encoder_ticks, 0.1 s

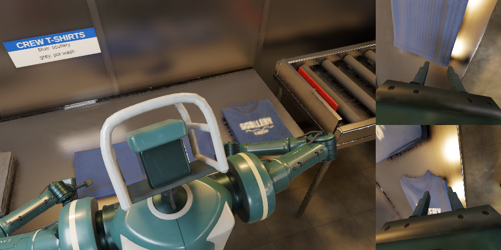R joints 56 74 -91 129 -150 59 -14, 392 -297 898, 49 -3 -87, -87 5 -49, 42. L joints 51 76 -82 120 40 -51 -31, 426 323 897, 49 -3 -87, -87 5 -49, 45. Torso joints 475. Base. Camera -301 43 1925, 66 -19 -72, -31 -95 -4
2684,2896,1010,3510,342,2725,1888,42,2632,2910,1111,3416,2498,1468,1690,45,475,0,0,2048

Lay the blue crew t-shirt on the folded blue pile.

2692,2879,1021,3518,371,2760,1906,47,2650,2893,1114,3413,2527,1439,1651,46,475,0,0,2048
